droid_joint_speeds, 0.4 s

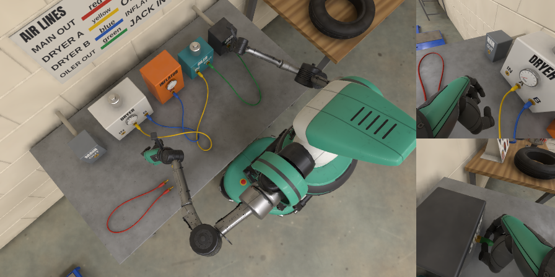R joints 44 16 -35 75 5 -95 129, 619 -202 36, 44 25 -86, -5 -95 -30, 2, tips 17 33 107, 18 56 109, 6 45 63, -10 43 56, -22 42 51. L joints 68 91 -81 116 48 -55 133, 486 423 119, 51 -38 -77, -25 -92 29, 13, tips 17 -27 106, 17 -67 108, 6 -43 75, -10 -40 66, -21 -39 60. Torso joints 313. Base. Camera 124 448 1347, 17 -17 -97, -69 -72 1

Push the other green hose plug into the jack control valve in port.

[-0.02, 0.01, 0.00, 0.03, 0.00, -0.01, 0.00, 1.00, -0.007, -0.041, 0.031, -0.010, 0.042, 0.038, 0.000, 0.000, 0.000, 0.000, 0.000, 0.000, 0.000, 0.000, 0.000, 0.00, 0.00, 0.00, 0.01, 0.00, 0.00, 0.00, 0.87, 0.000, 0.000, 0.000, 0.000, 0.000, 0.000, 0.000, 0.000, 0.000, 0.000, 0.000, 0.000, 0.000, 0.000, 0.000, 0.000, 0.000, 0.000, 0.000]
